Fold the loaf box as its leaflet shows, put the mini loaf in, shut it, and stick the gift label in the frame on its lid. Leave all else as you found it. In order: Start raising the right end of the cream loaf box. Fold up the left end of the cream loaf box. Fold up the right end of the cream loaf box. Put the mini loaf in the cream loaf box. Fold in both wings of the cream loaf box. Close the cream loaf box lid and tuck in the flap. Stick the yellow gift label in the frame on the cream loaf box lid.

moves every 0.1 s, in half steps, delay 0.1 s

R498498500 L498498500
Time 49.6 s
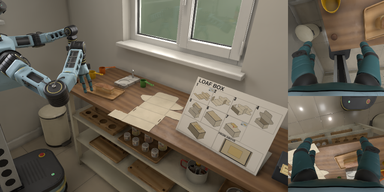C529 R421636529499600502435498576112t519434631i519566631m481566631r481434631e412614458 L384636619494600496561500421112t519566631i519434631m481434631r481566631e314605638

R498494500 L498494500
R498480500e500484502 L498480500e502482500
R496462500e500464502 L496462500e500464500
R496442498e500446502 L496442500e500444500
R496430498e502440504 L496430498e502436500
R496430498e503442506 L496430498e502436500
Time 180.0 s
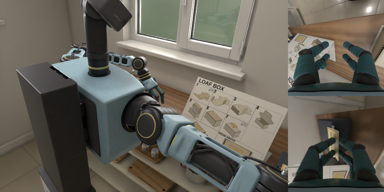C529 R644657391550559563463581454000t519492631i519508631m481509631r481492631e566587316 L523641490546585475447550569034t518525631i519475631m481475632r481526631e425588516

Rt500499500i500500499m500495500r500499500
Rt500510495i500486493m500487494r500515493
Rt500523487i500472480m500472481r500530479
Rt500531479i500461467m500463467r500542464
Rr500541464
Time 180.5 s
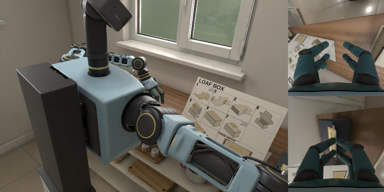C529 R644657391551559563463581454000t519494630i519504629m481504630r481494630e566587316 L523641490546585475447550569034t518525631i519475631m481475632r481526631e425588516

Rt500528480m500465469r500540465
hold
R496490500
R496478502
R500462504
R502444504
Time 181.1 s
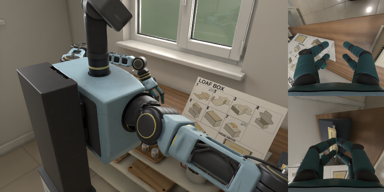C529 R644657392550559563463580454000t519495630i519504630m481504630r481495630e567584316 L523641490546585475447549569034t518525631i519475631m481475632r481526631e425588516

R502422504
R498408502
R494422499
hold
hold
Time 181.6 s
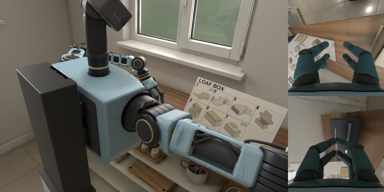C529 R644643393551559563463581454000t519495630i519504630m481504630r481495630e567573317 L522641490547585475447550569034t518525631i519475631m481475632r481526631e425587516

hold
hold
hold
hold
hold
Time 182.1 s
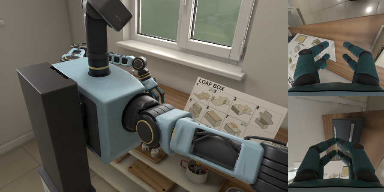C529 R645642393550559563463581454000t519495630i519504630m481504630r481495630e567573317 L523641490547585475447550569034t518525631i519475631m481475632r481526631e425588516

R498498498 B500501500
B497507499
B494517497
B490528495
B487537493
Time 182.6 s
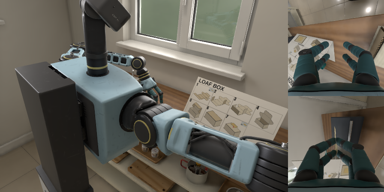C529 R640643394551559563463581454000t519495630i519504630m481504630r481495630e561572319 L519641492546585475447549569034t518525631i519475631m481475632r481526631e420588520

B483545491
B481553490
Rt500527482m500464469r500539465 B479559489
B477564488
B476567487
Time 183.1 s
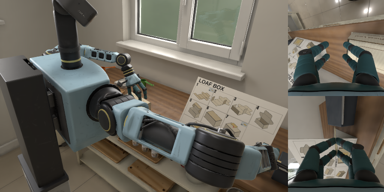C529 R610643402553559561461581456000t519495630i519504630m481504630r481495630e532572329 L493641505545585473450549571034t518525631i519475631m481475632r481526631e399588535

B476568487
B476567487
B476565488
B478562489
B480557490
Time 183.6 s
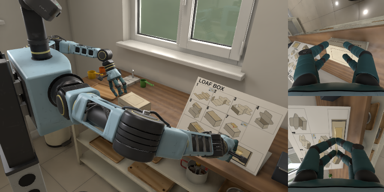C529 R582642412556559558459581457000t519495630i519504630m481504630r481495630e498573343 L469641519544585471453550573034t518525631i519475631m481475632r481526631e374588554

B482550490
B485542492
B488532494
B491523496
B495512497
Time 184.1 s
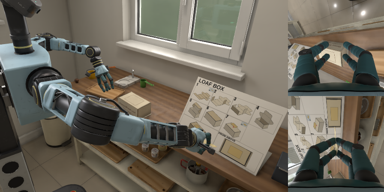C529 R563642419557559557458581458000t519495630i519504630m481504630r481495630e478573352 L453641530544585469455550574034t518525631i519475631m481475632r481526631e359588566

Ri500463469r500540464
hold
hold
hold
hold
